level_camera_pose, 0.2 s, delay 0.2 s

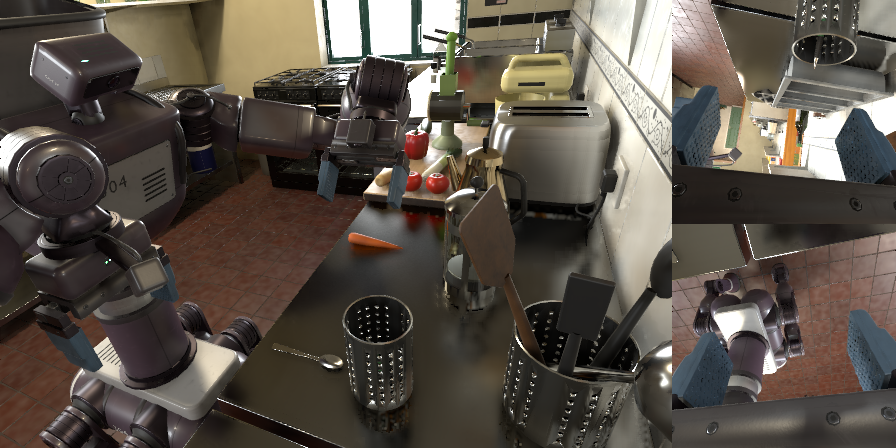R -257 275 314, 0 100 0, -41 0 -91, 94. L 9 242 504, -27 74 -61, 91 0 -41, 94. Camera 493, -5 49 87, 99 10 0
R436569328500600500459500409094 L502560376473574439591500459094

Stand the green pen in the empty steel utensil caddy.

done
